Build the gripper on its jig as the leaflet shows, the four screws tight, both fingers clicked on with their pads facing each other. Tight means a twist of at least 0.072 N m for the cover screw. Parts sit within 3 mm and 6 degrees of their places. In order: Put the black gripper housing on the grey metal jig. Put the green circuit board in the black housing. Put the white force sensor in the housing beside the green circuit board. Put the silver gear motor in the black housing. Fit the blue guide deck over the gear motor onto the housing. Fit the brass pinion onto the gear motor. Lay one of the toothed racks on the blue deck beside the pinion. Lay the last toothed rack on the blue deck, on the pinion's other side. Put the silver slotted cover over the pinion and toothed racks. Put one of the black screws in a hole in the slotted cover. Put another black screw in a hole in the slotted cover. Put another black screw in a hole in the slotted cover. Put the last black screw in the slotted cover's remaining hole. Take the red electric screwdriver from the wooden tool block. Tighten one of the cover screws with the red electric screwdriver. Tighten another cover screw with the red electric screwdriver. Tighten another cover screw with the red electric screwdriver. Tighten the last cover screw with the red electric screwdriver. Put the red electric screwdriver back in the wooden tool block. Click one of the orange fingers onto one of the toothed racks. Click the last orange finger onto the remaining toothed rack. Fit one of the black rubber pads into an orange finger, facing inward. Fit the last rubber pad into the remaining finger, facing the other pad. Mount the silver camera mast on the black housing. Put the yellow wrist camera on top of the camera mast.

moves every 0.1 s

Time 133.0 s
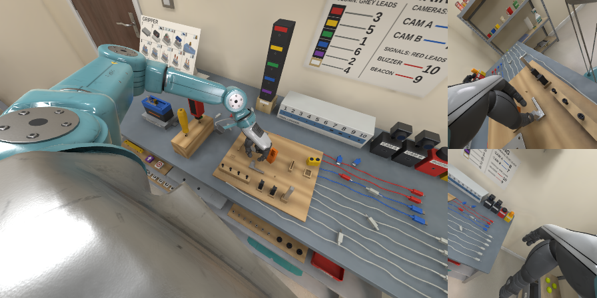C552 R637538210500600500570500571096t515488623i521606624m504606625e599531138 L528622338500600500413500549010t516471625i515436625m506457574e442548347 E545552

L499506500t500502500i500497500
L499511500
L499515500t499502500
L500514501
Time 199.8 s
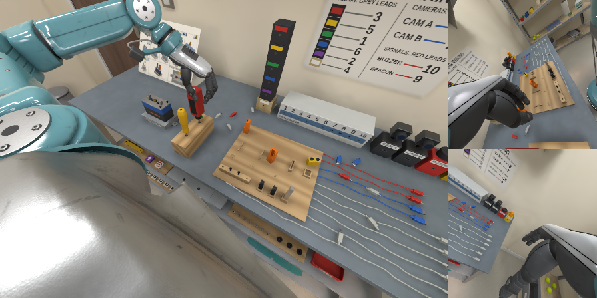C552 R637538210500600500570500571096t515488623i521606624m504606625e599531138 L483574357500600498400501510014t515468624i524438626m507438625e402534325 E545552

L533512466500520500500
L532516466500519500500
L530520468500519499500
L529524470500520499500
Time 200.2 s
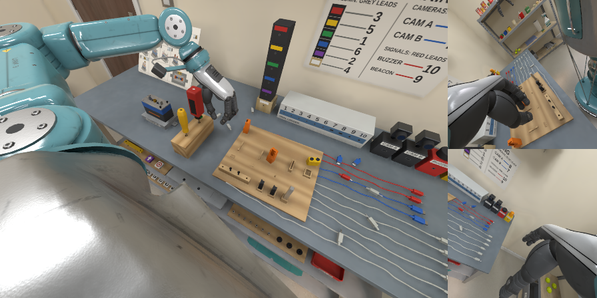C552 R637538210500600500570500571096t515488623i521606624m504606625e599531138 L497579343499600498408500538014t515468624i524438626m507438625e411534333 E545552

L527529472500520500500
L524534475501519500500e531504520
L520538479501519499500
L516541483501519499500
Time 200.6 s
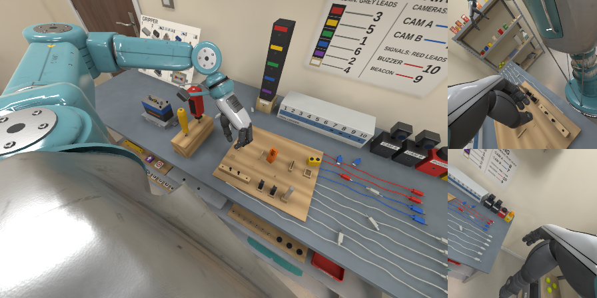C552 R637538210500600500570500571096t515488623i521606624m504606625e599531138 L509594331499600499425500566014t515468624i524438626m507438625e423536341 E545552

L511542487500518499500
L507539492500517499500
L504534495500514500500
L502528497501511500500
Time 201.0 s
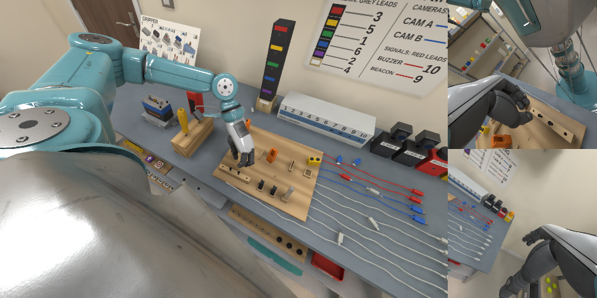C552 R637538210500600500570500571096t515488623i521606624m504606625e599531138 L512611327500600499443500582014t515468624i524438626m507438625e434542345 E545552

L501520499501507500500
L501513500
L501507500500501500500
L500503500
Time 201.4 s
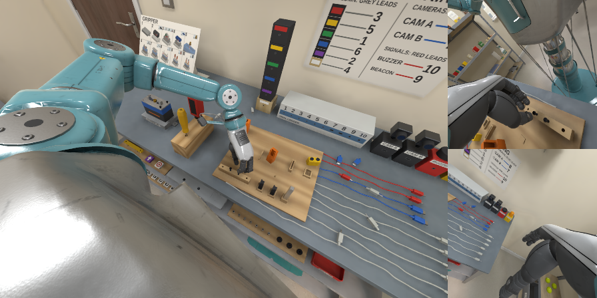C552 R637538210500600500570500571096t515488623i521606624m504606625e599531138 L513618326500600500449500586014t515468624i524438626m507438625e437545346 E545552

hold
L500500500
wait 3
L500506500
L500512500
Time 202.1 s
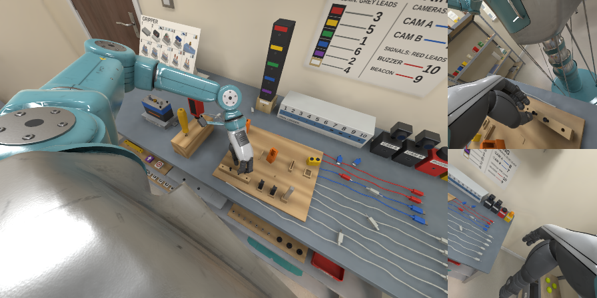C552 R637538210500600500570500571096t515488623i521606624m504606625e599531138 L513619326500600500449500586014t515468624i524438626m507438625e438546346 E545552

L500515500
L500514500e504502501
L500512500
L500509500
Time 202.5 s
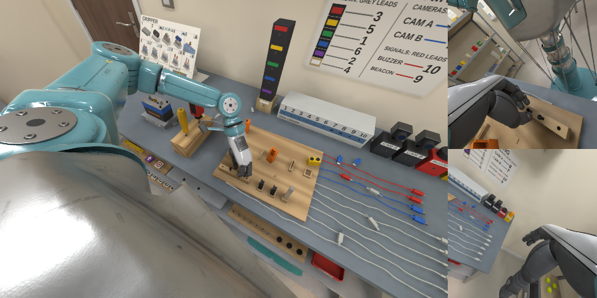C552 R637537210500600500570500571096t515488623i521606624m504606625e599531138 L513624326500600500449500586014t515468624i524438626m507438625e439547346 E545552

hold
L500502500
hold
hold
Lt500497500i500504500m500502500
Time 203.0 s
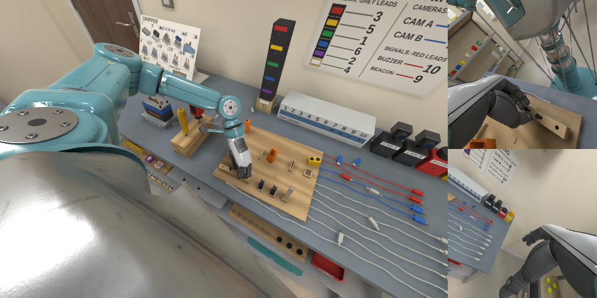C552 R637537210500600500570500571096t515488623i521606624m504606625e599531138 L513626326500600500449500586014t515468624i524438626m507438625e440548346 E545552

Lt500495500i500506500m500504500
Lt500495500i500506499m500504500
Lt500495500i500507499m500505500
Lt500495500i500506500m500505500
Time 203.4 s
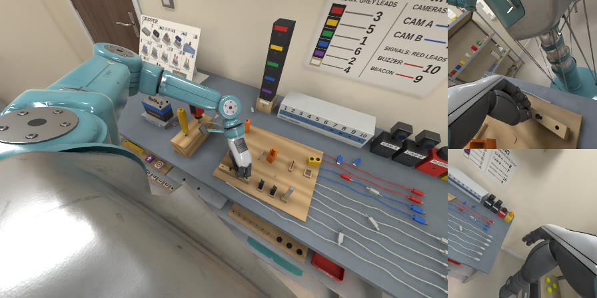C552 R637537210500600500570500571096t515488623i521606624m504606625e599531138 L513626326500600500449500586004t515463624i524445625m507443625e440548346 E545552

Lt500495500m500505500
Lt500498499i499500499m500500499
Li499499499
hold
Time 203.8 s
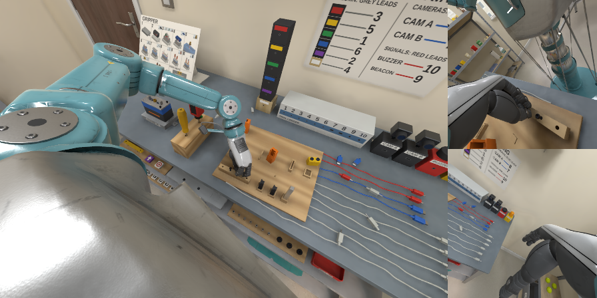C552 R637537210500600500570500571096t515488623i521606624m504606625e599531138 L513626326500600500449500586002t515462625i524447625m507444625e440548346 E545552

L500500500
hold
hold
hold
